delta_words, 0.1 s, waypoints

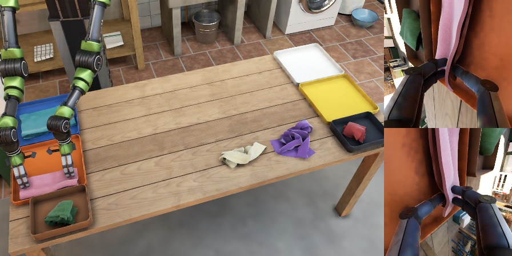R -751 1353 886, 29 67 -68, 26 -74 -62, 10, tips 0 -13 144, 12 14 147, -12 13 146. L -560 1348 940, 16 67 -72, -15 74 66, 6, tips 0 15 144, 12 -7 146, -12 -8 146. Base. Camera 1393, 0 74 67, 100 0 0

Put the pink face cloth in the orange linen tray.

R up 1 near 2 tipaway 0 close 10t500504498i500495498m500495498 L right 1 near 2 close 6t500496498i500504498m500504498 B500500500
